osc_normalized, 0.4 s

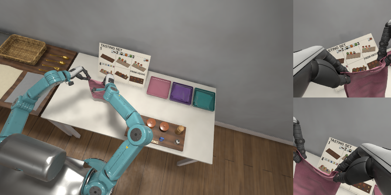R 626 -51 1143, 19 47 -86, 98 0 22, 0, tips 16 38 126, 22 52 126, 4 50 126. L 626 64 1143, 18 -47 -86, -98 0 -21, 0, tips 16 -40 125, 23 -50 126, 5 -48 126. Base. Camera 123 -366 2051, 46 3 -89, 24 -97 10

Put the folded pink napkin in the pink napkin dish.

[0.000, 0.000, 0.000, 0.000, 0.000, 0.000, 1.00, 0.000, 0.000, 0.000, 0.000, 0.000, 0.000, 0.000, 0.000, 0.000, 0.000, 0.000, 0.000, 0.000, 0.000, 0.000, 0.99, 0.000, 0.000, 0.000, 0.000, 0.000, 0.000, 0.000, 0.000, 0.000, 0.299, -0.632, 0.004]
